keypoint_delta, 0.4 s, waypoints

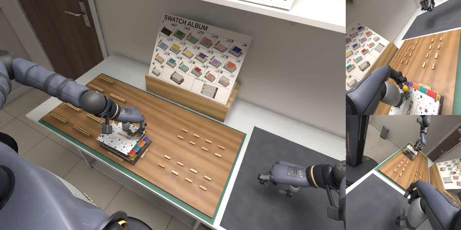R 349 633 233, 0 100 0, -88 0 48, 17, tips 17 24 107, 17 69 107, 6 43 74, -10 40 66, -21 39 60. L -123 629 445, 3 100 -1, -92 3 -38, 11, tips 15 -32 124, 25 -58 126, 6 -58 125, -10 -43 56, -22 -42 51. Base. Camera 748, 3 76 65, 100 -3 0

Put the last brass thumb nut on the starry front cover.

R500500499504499499496499503t500499500i500501501m500500499r500500499l500500499 L388494508509499503489500495t502484495i498509497m500507497r500500500l500500500 B500500500
